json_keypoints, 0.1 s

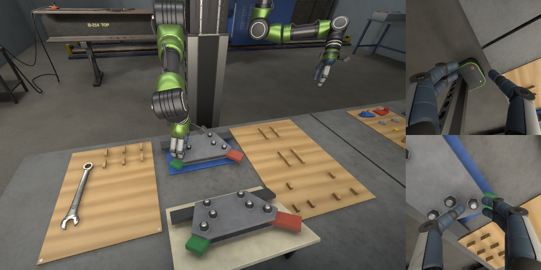R 562 -289 61, 3 -2 -100, 85 -53 3, 30, tips 0 -24 145, 12 23 146, -12 23 146. L 348 452 165, -1 0 -100, 83 -56 0, 55, tips 0 37 146, 12 -35 146, -12 -36 146. Base. Camera 1049 -374 537, -73 24 -63, 28 96 4
{"right": {"points": [559.2, -287.5, 180.5, 541.1, -276.2, 59.8, 583.4, -302.7, 61.3], "thumb": [0.0, -23.8, 145.0], "index": [11.5, 23.2, 146.4], "middle": [-11.5, 23.4, 146.4]}, "left": {"points": [348.9, 451.7, 284.9, 379.2, 430.4, 164.8, 317.2, 472.8, 165.1], "thumb": [0.0, 36.6, 145.7], "index": [11.5, -35.0, 146.2], "middle": [-11.5, -36.2, 146.4]}, "base": [0.0, 0.0, 0.000]}

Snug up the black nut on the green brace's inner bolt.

{"right": {"points": [558.7, -286.9, 183.0, 540.2, -275.6, 62.3, 583.0, -302.4, 63.8], "thumb": [0.0, -24.0, 144.6], "index": [11.5, 23.3, 146.3], "middle": [-11.5, 24.2, 146.7]}, "left": {"points": [349.2, 451.9, 284.4, 379.6, 430.5, 164.2, 317.3, 473.1, 164.6], "index": [11.5, -35.3, 146.2], "middle": [-11.5, -36.3, 146.4]}, "base": [0.1, 0.0, 0.000]}
